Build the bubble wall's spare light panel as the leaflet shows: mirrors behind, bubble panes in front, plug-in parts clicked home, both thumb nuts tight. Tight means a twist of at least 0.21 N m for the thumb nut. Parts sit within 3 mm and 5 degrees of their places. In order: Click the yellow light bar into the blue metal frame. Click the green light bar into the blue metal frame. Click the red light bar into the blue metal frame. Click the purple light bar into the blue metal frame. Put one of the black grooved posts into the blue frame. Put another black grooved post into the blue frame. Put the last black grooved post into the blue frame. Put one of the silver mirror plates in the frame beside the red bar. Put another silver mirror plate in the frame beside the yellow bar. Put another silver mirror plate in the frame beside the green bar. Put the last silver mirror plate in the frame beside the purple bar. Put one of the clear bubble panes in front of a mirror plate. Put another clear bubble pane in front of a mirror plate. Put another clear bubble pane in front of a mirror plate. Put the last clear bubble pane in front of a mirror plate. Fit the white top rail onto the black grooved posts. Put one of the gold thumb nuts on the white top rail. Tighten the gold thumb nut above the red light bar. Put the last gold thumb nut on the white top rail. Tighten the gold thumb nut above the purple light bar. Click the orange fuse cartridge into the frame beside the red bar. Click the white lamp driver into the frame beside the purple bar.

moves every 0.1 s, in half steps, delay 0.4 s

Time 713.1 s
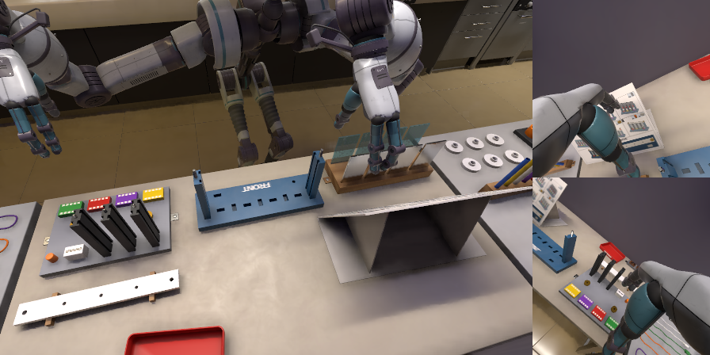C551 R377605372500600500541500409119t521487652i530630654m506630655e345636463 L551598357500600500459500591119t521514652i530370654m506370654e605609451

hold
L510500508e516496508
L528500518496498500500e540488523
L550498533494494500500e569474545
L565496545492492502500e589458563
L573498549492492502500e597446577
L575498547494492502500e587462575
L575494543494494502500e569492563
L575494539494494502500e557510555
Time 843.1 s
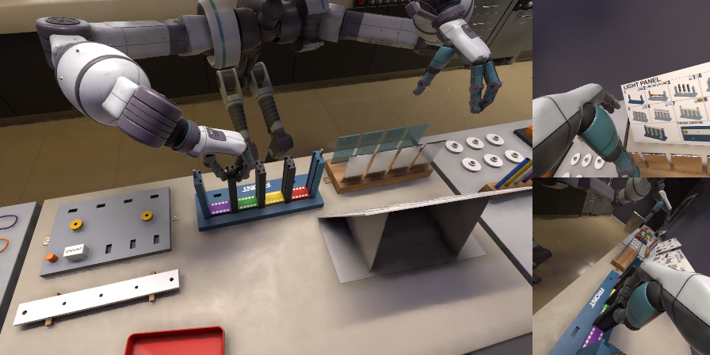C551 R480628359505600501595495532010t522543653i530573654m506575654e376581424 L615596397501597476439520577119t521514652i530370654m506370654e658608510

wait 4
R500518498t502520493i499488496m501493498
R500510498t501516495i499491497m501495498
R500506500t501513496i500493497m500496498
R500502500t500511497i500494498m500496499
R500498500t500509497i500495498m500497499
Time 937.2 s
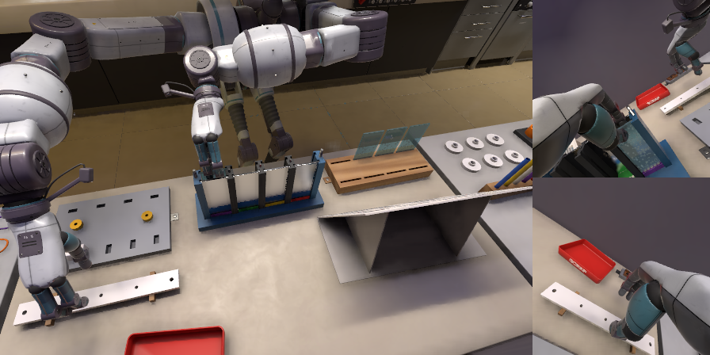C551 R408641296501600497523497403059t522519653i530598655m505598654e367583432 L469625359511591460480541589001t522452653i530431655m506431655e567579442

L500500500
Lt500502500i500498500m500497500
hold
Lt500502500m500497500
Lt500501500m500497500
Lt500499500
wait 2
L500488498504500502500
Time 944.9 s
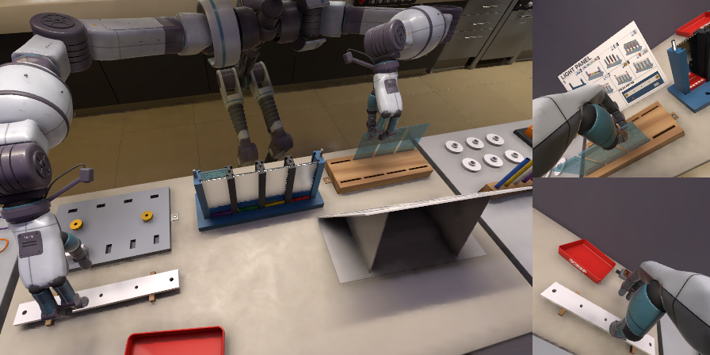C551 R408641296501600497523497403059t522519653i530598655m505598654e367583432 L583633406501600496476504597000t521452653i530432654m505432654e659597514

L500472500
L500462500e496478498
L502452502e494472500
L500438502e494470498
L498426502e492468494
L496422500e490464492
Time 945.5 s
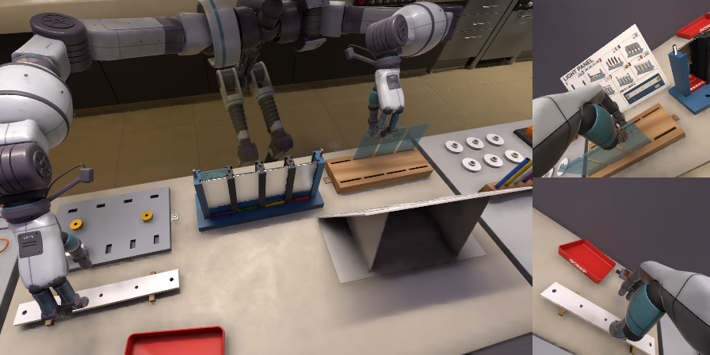C551 R408641296501600497523497403059t522519653i530598655m505598654e367583432 L584628406501600496476505597000t521452653i530432654m505432654e659595514

L498418500e488460492
L500418498e486460490
L496414496e484458488
L488418494e480458482
L478426494e476460476
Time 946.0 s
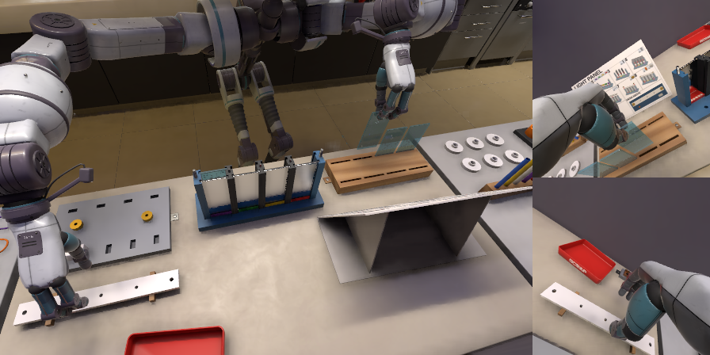C551 R408641296501600497523497403059t522519653i530598655m505598654e367583432 L583610406501600496476505597000t521452653i530432654m505432654e656585512

L458436491e470458466
L442446487e465458458
L428458479e457460447
L422474473e453466443
L420488467e451472441
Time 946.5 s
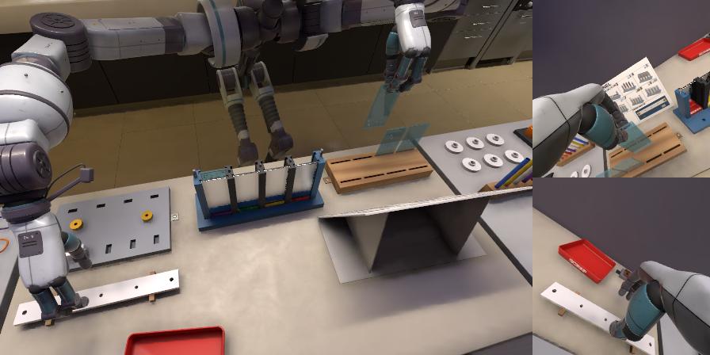C551 R408641296501600497523497403059t522519653i530598655m505598654e367583432 L580588405501600496476504597000t521452653i530432654m505432654e651574507

L422496465e449478441
L423500461e447480443
L423500459e445480443
L421496459e441480443
L419494459e437482445
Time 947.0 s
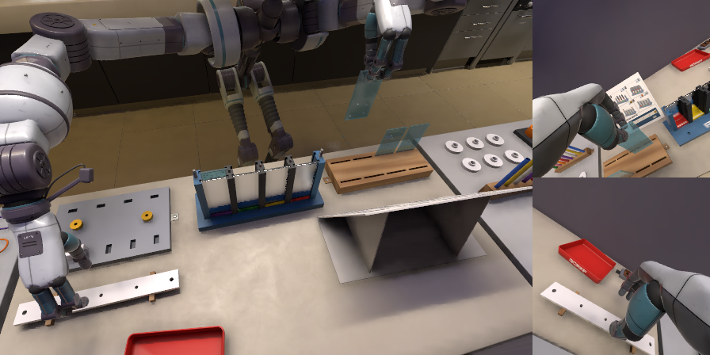C551 R408641296501600497523497403059t522519653i530598655m505598654e367583432 L560580398501600496476504597000t521452653i530432654m505432654e638565491

L419496459e435484447
L421496461e435484451
L424498463e437486457
L426502463e437490459
L424502463e435492459
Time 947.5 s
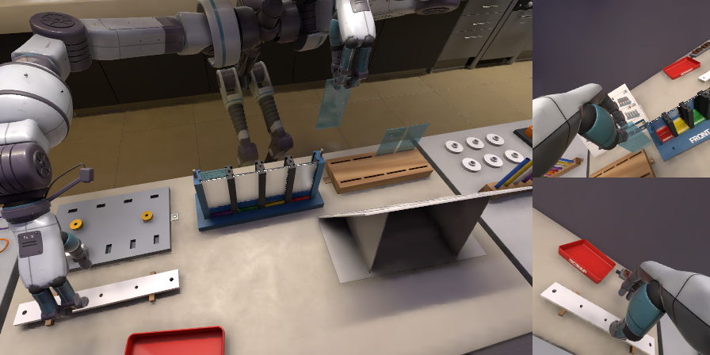C551 R408641296501600497523497403059t522519653i530598655m505598654e367583432 L538580386501600496476504597000t521452653i530432654m505432654e621560476

L423500461e431492461
L423500461e426492463
L423500461e426492465
L424498463e426492469
L430498465e428496473
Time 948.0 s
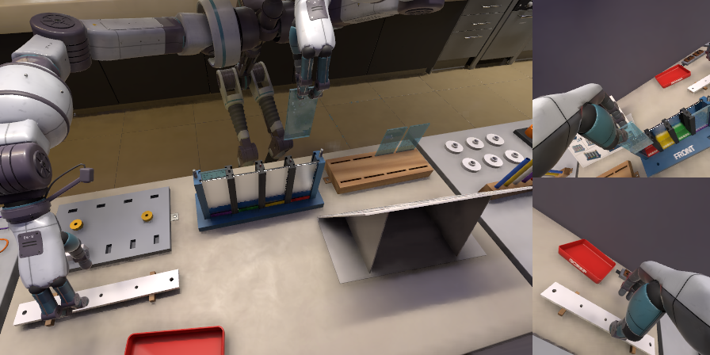C551 R408641296501600497523497403059t522519653i530598655m505598654e367583432 L519579377501600496476504597000t521452653i530432654m505432654e606557466

L438506469e436500477
L446512473e448490489
L458522481e464480500
L472526492m501506497e480488500
L486522498
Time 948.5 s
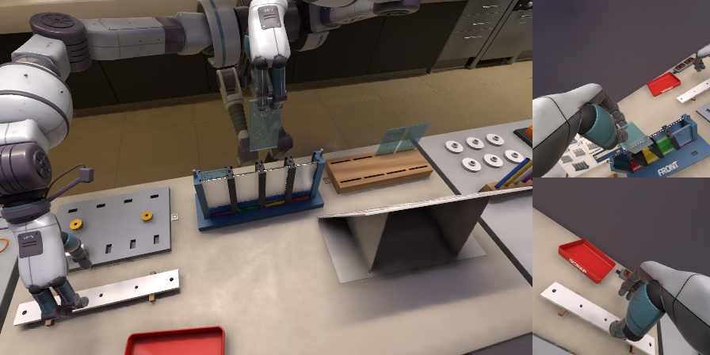C551 R408641296501600497523497403059t522519653i530598655m505598654e367583432 L499579366501600497476504597000t521452653i530432654m505432654e585555457

L494518500
L498512498
hold
L498504500
hold
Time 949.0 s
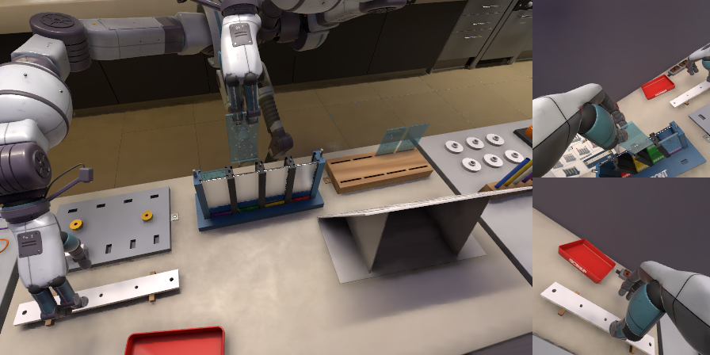C551 R408641296501600497523497403059t522519653i530598655m505598654e367583432 L488585362501600496476504597000t521452653i530432654m506432654e576554454

hold
hold
hold
hold
hold
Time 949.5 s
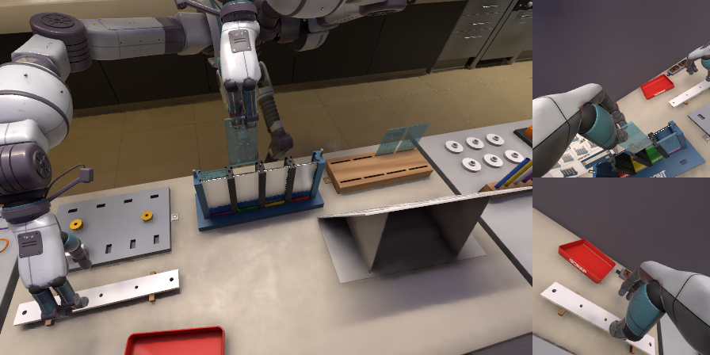C551 R408641296501600497523497403059t522519653i530598655m505598654e367583432 L488587362501600496476504597000t521452653i530432654m506432654e576554454

L500504504500502500500
L500506504498502498500
L502506504498502498500
L502504502
L502504502500502500500
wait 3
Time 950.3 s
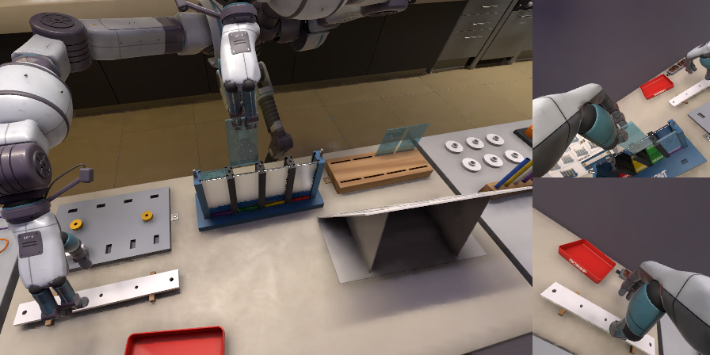C551 R408641296501600497523497403059t522519653i530598655m505598654e367583432 L488588363502600495478506597000t521452653i530432654m506432654e577555454

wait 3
L500502500
L498504502
L500506500
L500506500
L502506500
L500506500
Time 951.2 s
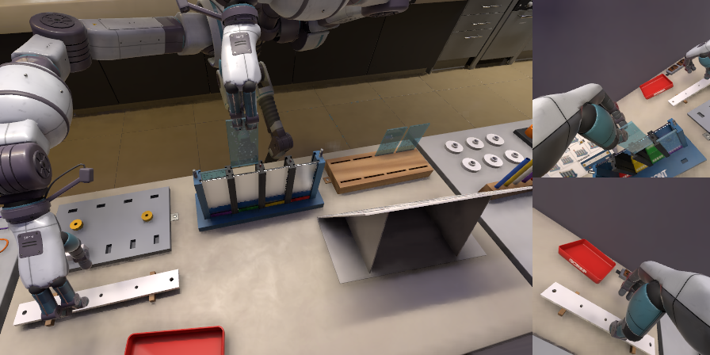C551 R408641296501600497523497403059t522519653i530598655m505598654e367583432 L488589363502600495478506597000t521452653i530432654m506432654e578555454

L500504498
L500504498
L500504500
hold
L500500500
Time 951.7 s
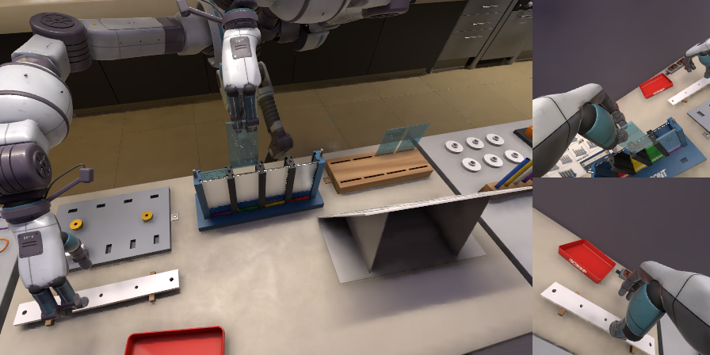C551 R408641296501600497523497403059t522519653i530598655m505598654e367583432 L488590363502600495478506597000t521452653i530432654m506432654e578556454

L500500500
hold
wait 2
L500506500
L500514502
L500526502e504504500
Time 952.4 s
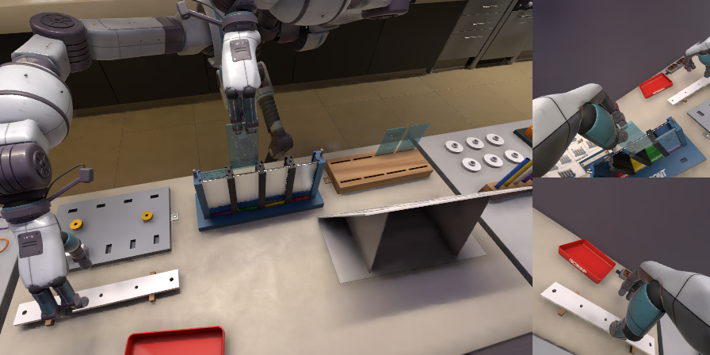C551 R408641296501600497523497403059t522519653i530598655m505598654e367583432 L488591363502600495478506597000t521452653i530432654m506432654e578556454

L500534500
L498536500
L500536500498500498500
L500538502494500498500
L500538504490500498500
L500538504486500498500e512504500
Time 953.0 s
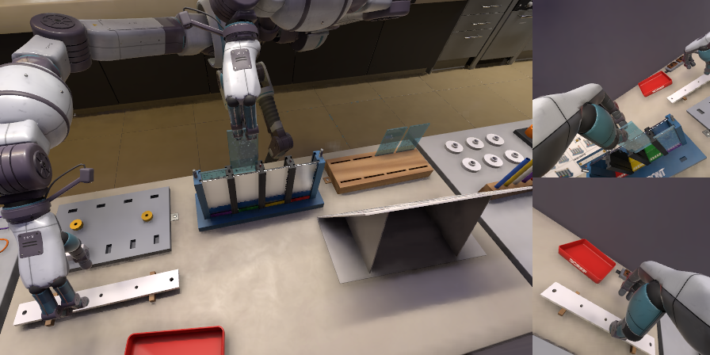C551 R408641296501600497523497403059t522519653i530598655m505598654e367584432 L488597363502600495478506597000t521452653i530432654m506432654e579559453

L498538502482500496500
L498536504480500496500
L500538506482500496500
L500538506482500496500
L498542506482500496500e500506498
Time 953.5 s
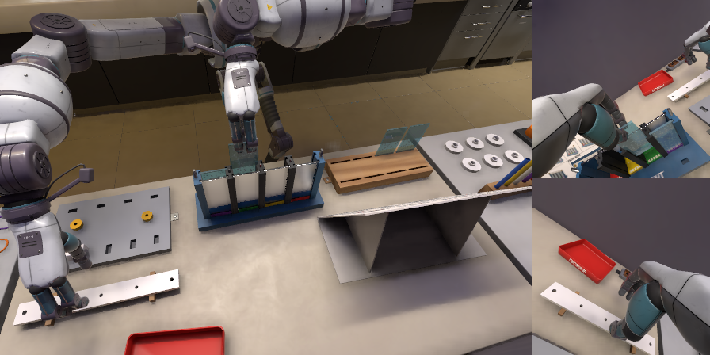C551 R408641296501600497523497403059t522519653i530598655m505598654e367583432 L488608363504599486478515597000t521452653i530432654m506432654e582561452

L498540504482500496500
L500534502484500496500
L500528502488500496500
L500522502492500498500
L500516500
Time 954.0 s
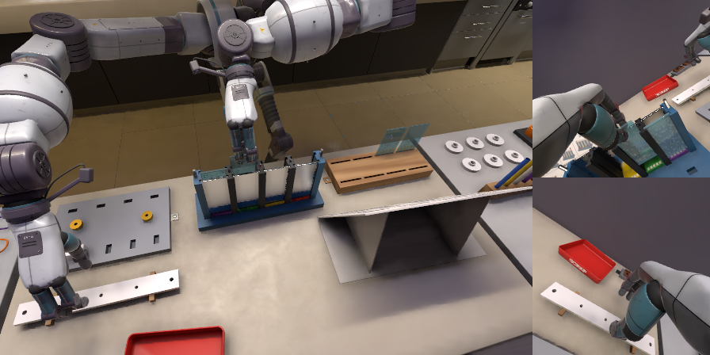C551 R408641296501600497523497403059t522519653i530598655m505598654e367583432 L488618364508595469480532592000t522452653i530432654m506432655e584564452

L502512498
L502510498
L502508500e496496500
L502506500
L502504500
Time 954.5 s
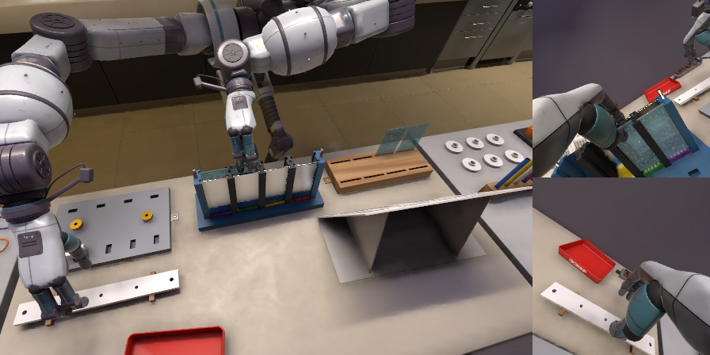C551 R408641296501600497523497403059t522519653i530598655m505598654e367583432 L488624364510592461480540590000t522452653i530431655m506431655e584566451

hold
hold
hold
hold
hold
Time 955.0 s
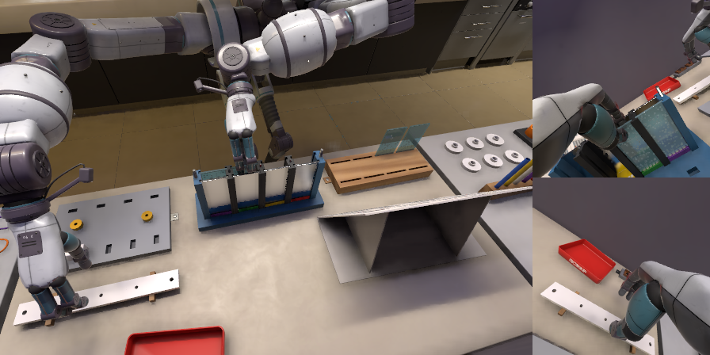C551 R408641296501600497523497403059t522519653i530598655m505598654e367583432 L488625364510592462480540590000t522452653i530431655m506431655e584566451

hold
L502500498t500491497i499508497m501506497
Lt500497499i500503499m500502499
Lt500501500i500499500m500499500
hold
Li500499500m500499500
Lt500501500i500499500m500498500
Lt500503500i500497500m500496500
Lm500495500
Lm500495501
Lm499494502
Lt500499500
Lm499494502
L502502498
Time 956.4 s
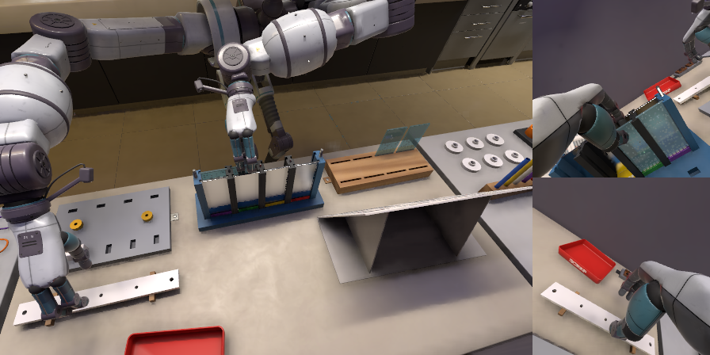C551 R408641296501600497523497403059t522519653i530598655m505598654e367583432 L488625364510592461480540589008t522456653i530427655m506429654e584566451

Lm500494502
hold
L502500498
L502490496504500500500
L502478496508500502500m500494503
L500460496514500504500
L504448498518498504500m500499501e502478510
L514442504518498506500t500501500m500503499e510476516
L528444510518500506500t500502500i500499500m500503498e526480518
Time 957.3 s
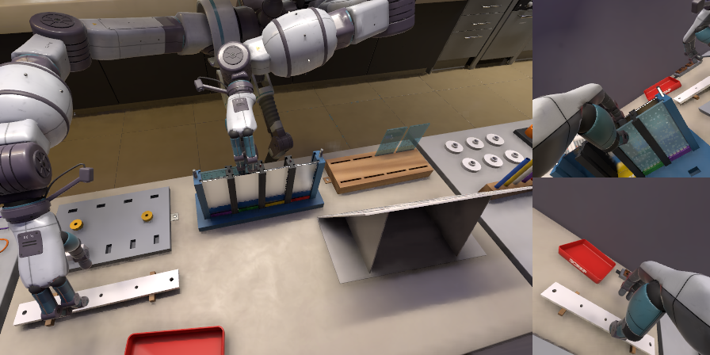C551 R408641296501600497523497403059t522519653i530598655m505598654e367583432 L488624364510592462480539590009t522456653i530426655m506426654e584566451

L550462517516500504500t500506500i500496500m500499498e544490523
L566476523512500504500t500507500i500494500m500496499e560494527
L576494531510500502500e570504531
L580492533508500502500e572500537
L580502533510498502500e572508537
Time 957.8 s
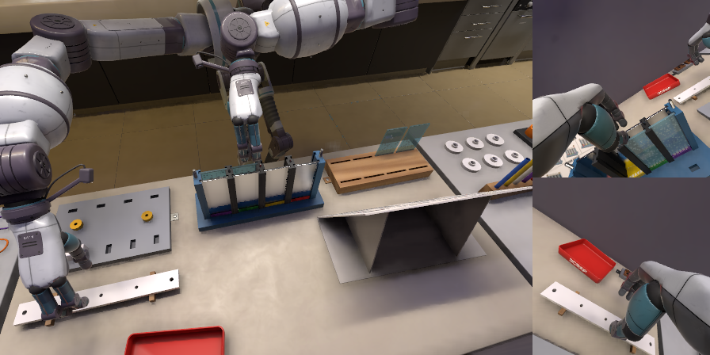C551 R408641296501600497523497403059t522519653i530598655m505598654e367583432 L492610365506597478478523595012t522457653i530426655m506424655e589560456

L580500531510498502500e569508539
L580504531510500502500e567510541
L580502529508500502500e565510543
L580500529508500502500e563510543
L580500531508500502500e561510547
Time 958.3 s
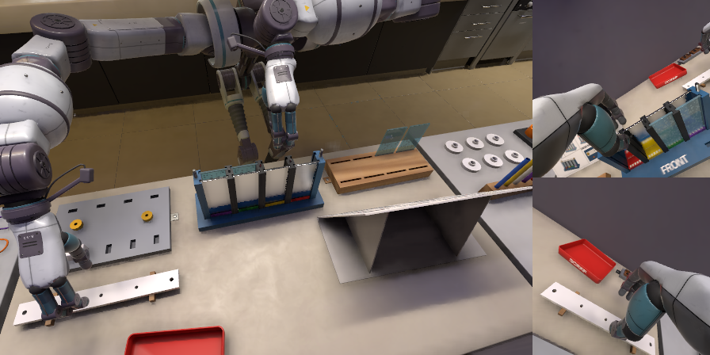C551 R408641296501600497523497403059t522519653i530598655m505598654e367584432 L511609373504599485477515596023t521463653i530420655m506420655e605561463

L580502531508498502500e559512549
L580506531508498500500e557516549
L580506531e557516553
L580512533e557520557
L582516531e557522561
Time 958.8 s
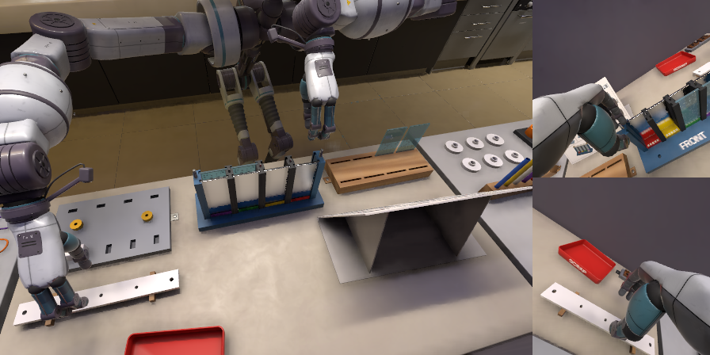C551 R408640296501600497523497403059t522519653i530598655m505598654e367583432 L533609382501600492477508597023t521463653i530420655m506420655e623564476

L582518529e555524561
L580518529e551526561
L582518529e549526565
L582522533e547530569
L582520535e545528571
